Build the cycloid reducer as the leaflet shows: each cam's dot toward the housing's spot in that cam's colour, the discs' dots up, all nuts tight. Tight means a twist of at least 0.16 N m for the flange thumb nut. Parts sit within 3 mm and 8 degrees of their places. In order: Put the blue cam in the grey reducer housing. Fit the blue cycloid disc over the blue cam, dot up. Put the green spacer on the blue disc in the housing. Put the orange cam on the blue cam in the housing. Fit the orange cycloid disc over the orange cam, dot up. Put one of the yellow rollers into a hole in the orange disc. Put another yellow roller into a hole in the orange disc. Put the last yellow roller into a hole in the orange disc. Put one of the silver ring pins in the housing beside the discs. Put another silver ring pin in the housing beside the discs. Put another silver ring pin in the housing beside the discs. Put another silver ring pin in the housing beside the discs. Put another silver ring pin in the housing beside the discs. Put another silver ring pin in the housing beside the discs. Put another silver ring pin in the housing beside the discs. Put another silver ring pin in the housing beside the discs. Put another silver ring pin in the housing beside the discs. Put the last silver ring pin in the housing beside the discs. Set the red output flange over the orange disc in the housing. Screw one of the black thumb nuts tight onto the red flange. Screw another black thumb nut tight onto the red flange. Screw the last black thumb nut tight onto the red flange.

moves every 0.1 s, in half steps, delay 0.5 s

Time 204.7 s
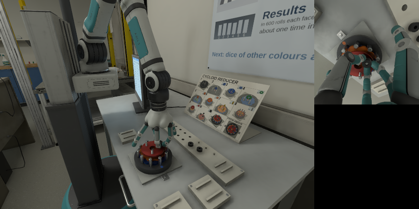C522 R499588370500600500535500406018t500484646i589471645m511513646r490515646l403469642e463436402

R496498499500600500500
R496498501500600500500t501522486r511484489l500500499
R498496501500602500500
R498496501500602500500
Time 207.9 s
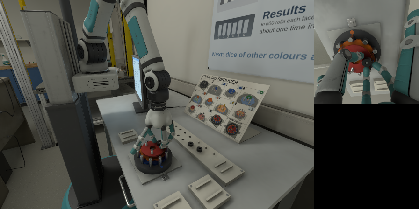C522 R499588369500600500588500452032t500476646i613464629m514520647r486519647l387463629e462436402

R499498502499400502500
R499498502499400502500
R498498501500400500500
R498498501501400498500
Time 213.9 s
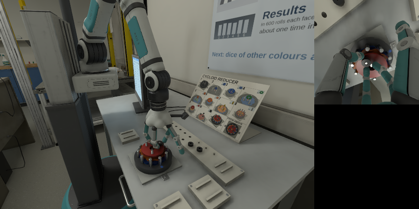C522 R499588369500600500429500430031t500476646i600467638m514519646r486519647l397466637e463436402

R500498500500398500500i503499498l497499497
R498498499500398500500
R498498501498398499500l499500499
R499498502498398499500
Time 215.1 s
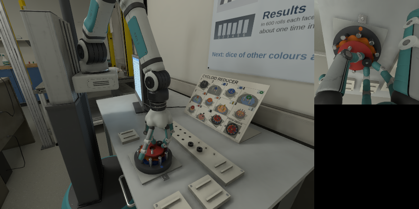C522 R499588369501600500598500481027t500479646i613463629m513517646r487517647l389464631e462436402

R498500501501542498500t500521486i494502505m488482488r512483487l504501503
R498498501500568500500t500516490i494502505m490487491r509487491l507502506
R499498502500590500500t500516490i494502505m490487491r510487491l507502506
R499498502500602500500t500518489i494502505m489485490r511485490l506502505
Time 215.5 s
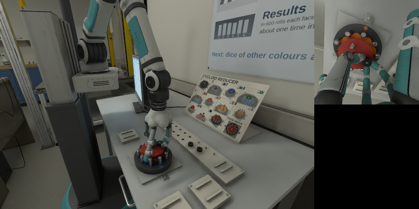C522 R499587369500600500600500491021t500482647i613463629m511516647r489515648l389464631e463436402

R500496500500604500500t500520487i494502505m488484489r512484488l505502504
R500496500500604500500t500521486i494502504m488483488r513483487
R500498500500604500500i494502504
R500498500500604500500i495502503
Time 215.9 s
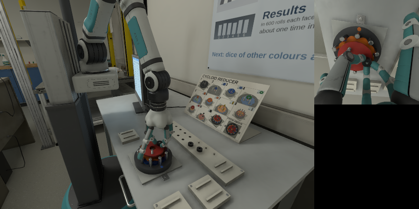C522 R499588369500600500592500461018t500483645i608465633m511514646r490514646l393465634e463436402

R500496500499604498500i494502503
R500496500499592498500
R500496500500576500500i495502503l501500500
R500496500500562500500i495502503
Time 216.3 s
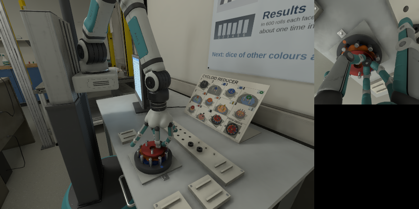C522 R499588370500600500528500404018t500483645i600467639m510514646r490513646l399467639e463436402

R501496498500552500500
R501496498500544500500i497501501m485485487r510482487l504501502
R501496498501538498500i499500500r509481488l506502503
R501496498499534498500
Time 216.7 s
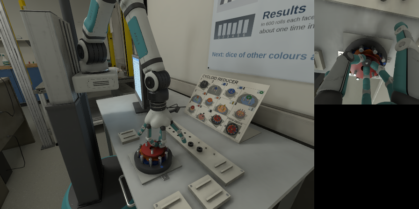C522 R499588370500600500463500407018t500483645i594469643m510514646r490513646l400467640e463436402

R501496496498532499500m482486487r507481488l505502503
R501496496500530500500l505502502
R501498496500528500500
R500498500500528500500
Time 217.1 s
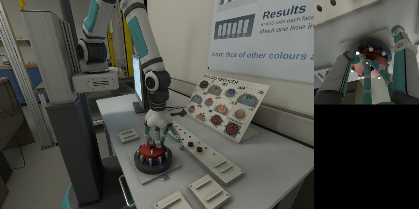C522 R499588370499600500429500430018t500483645i590471645m513513646r493515646l402468640e463436402

R498496501500528500500t501520488i499500500m485490490r507480488l501500501
R498496501500526500500t501521487m484488489r508478487
R498498501500524500500t501522486m484489489
R498498501498524499500t501522486m483489489r507478486
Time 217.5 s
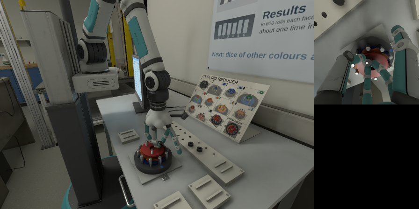C522 R499588369500600500413500451018t500483645i590471645m512512646r492515646l409471644e463436402

R498496501498524499500t501522486
R498498499500516500500t501522486m482490489r505477487
R498498499500508500500
Rt501521486r504476487
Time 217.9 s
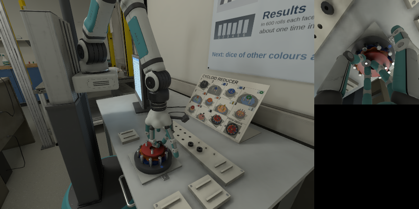C522 R499588369500600500405500467018t500483645i589471645m512512646r492516646l411471645e463436402

Rt501522486
Rt501522486m481491489r503475486
R498498501500508500500t501522486
R498498501500520500500t502522486
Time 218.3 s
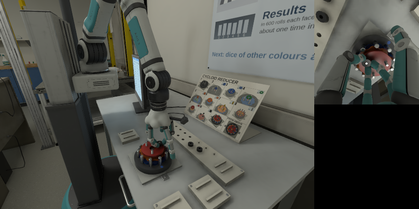C522 R499588369500600500402500482018t500483645i588471645m512511646r493516646l411471646e463436402

R498498501501528498500t502522486m481491489
R498498499501528498500t502522486
R498498499500522500500t502522486r504475486
Rt502522486m481492490
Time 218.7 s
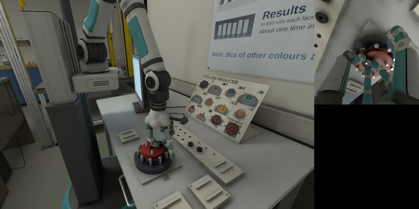C522 R499588369500600500401500483018t500483645i588471645m512512646r493516646l411471646e463436402

R498498506t502521486m484493490r505474484
Rt502521486m484494491
Rt502520487m487493492r507475485
Rt501510494m494496496r505488494
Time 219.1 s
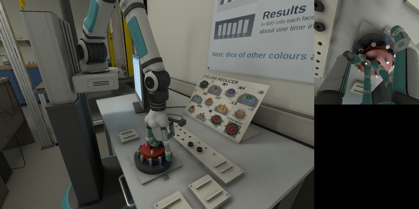C522 R499588369501600500400501501017t500483645i588471645m510511645r491516646l411471646e463436402

Rt500499500m499500500r500500501
Rm500501500r499500500
Rr498500500
Rt500500499m499501499r498500499
Rt500499499i502499499m499502499r498501499l498500499
Rt500494500i504499498m502506499r495504499l496499498
Rt500492501i512496493m503509500l487496492
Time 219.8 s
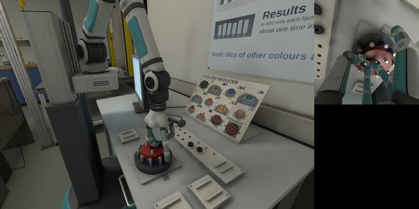C522 R499588369500600500400500504018t500483645i588471645m510511645r491516647l411471646e463436402

Rt500493501i513496492m504509500l484495490
Rt500497501i516495489m503505502l485495490
Ri511497493m501501501l489496492
Rt500501500i507498495l492497493
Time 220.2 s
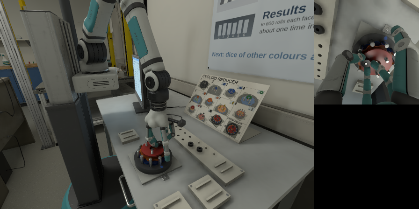C522 R499588369500600500400500504023t500481645i589471645m512513646r489518647l411471646e463436402

Rt500501500i504499497l494498495
Rt500499500i505498496m501500500
R498488501t500499500i504499497
R498472501i503499498
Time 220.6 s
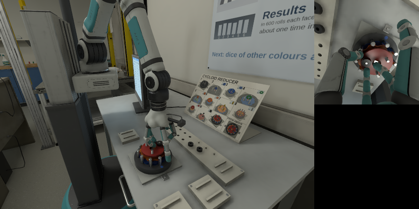C522 R499588370500600500400500504037t500473646i601467637m515522646r485521646l396466637e463436402

R502458501500496500500
R510450501500490500500
R530462504500470500500
R556482509500444500500
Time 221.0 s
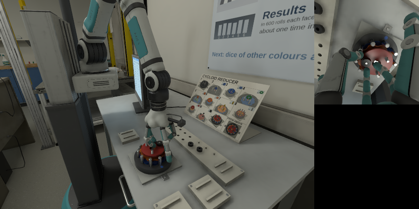C522 R499587369500600500400500504037t500473646i611464630m516521646r485522646l387463629e462435403

R578496511500422500500
R592500510500408500500
R596504511500402500500
R598512514500402500500
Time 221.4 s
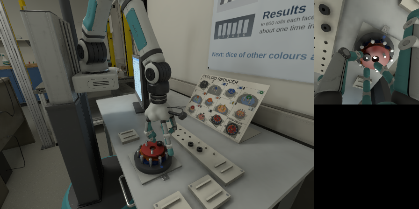C522 R500580369500600500400500501038t500473646i613464630m516521646r485522646l387463629e459431406

R592532512500406500500
R584558510501412498500
R562560506501434498500
R536542504501462498500
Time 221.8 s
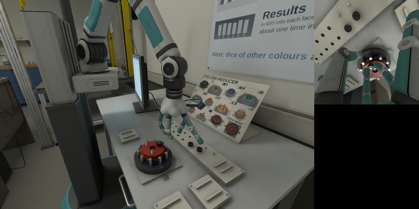C522 R516578371500600500415500447038t500473646i612464630m516521646r485522646l387463629e466434408

R514520502499484498500
R501504502499496498500
R498498501
hold
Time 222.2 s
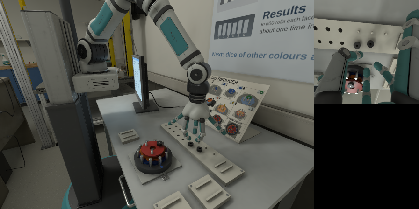C522 R537585374499600500471500404038t500473646i612464630m516521646r485522646l387463629e479447408

hold
R498502501
R498510501
R498522501
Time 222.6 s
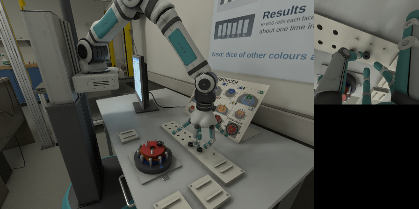C522 R542592375500600500489500401038t500473646i612464630m516521646r485522646l387463629e483452407

R498536499
R498536499t500503500m497498500r501498500
R498526501t500505500m497497500r502497500
R498510501m497497500r502497500
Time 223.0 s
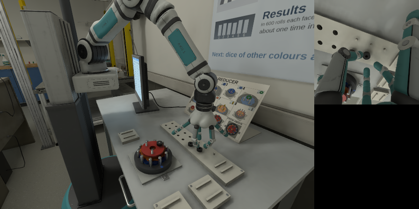C522 R542592375500600500489500401038t500473646i612464630m516521646r485522646l387463629e483453407

Rt500505500m497496500r502497500
Rt500505500m497496500r502496500
R500498500m497496500r502497500
Rt500505500m497496500r503496500
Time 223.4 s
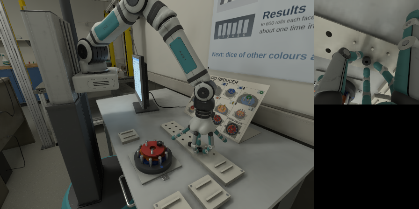C522 R542600375500600500489500401036t500474646i612464630m515521647r485521646l387463629e485457406

R498498501t500499500m500499500r503496500
R498488501t500501499m499498499r501500499
R498472501t500508496i499500501m496493496r504495497l501501501
R494440500500490500500t500515492i496501503m492490493r506492494l505502504
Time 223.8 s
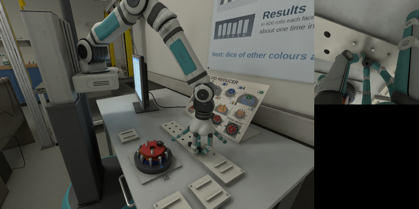C522 R542601375500600500489500401025t500480647i612464630m512517647r487517646l387463629e486458406

R485408500500476500500t500513493i493502506m493491494l507502506
R471406499500452500500i493502505m493490494
R457430499500424500500t500513493i494502505m492489494r507490494l506502505
R451462497499408502500t500515492i494502505m491488493r508489493l506502505
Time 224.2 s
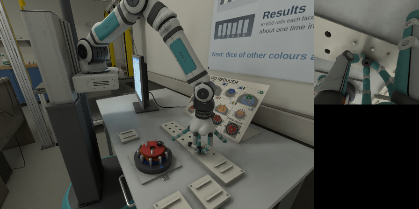C522 R542599375500600500489500401023t500480647i612464630m512515647r489516647l387463629e486458406

R449486497499404502500t500515491i494502504m491488492r508488492l506502505
R449496497501404502500i494502504l506502504
R449498497499404502500i497501502l503501502
R449498497500404500500i495502503
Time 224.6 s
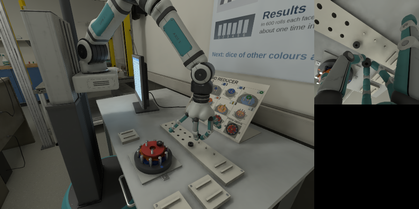C522 R538582374501600500517500401020t500483646i605466636m511515646r489515646l394465635e478446409

R449498497500404500500l502501501
R447498496499404502500
R449498497499404502500
R449498497500404500500i498501501l503501502
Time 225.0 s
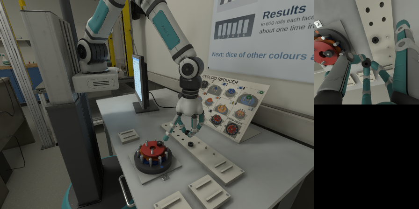C522 R527579373500600500578500438019t500483646i598468641m510514646r489515646l401468640e472439409

R449498497500404500500
R449498499499406502500
R451498497500406500500i498500501m490489491
R451498497500408500500
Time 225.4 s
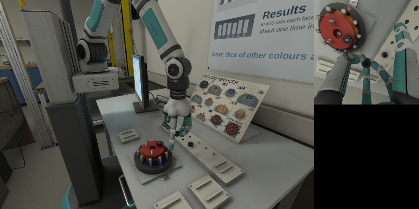C522 R516579373500600500600500507019t500483646i594470643m510514646r489515646l403469642e466435408

R451498497499408502500
R451498497499408502500
R451500497500408500500m492489493
R451500497500410500500
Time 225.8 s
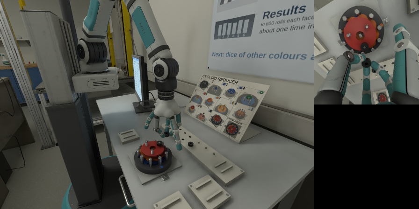C522 R505579372500600500570500572019t500483646i593470644m510514646r489515646l406470643e461432408

R455504496500416500500
R468514497500440500500
R482522499500466500500
R493516502500486500500
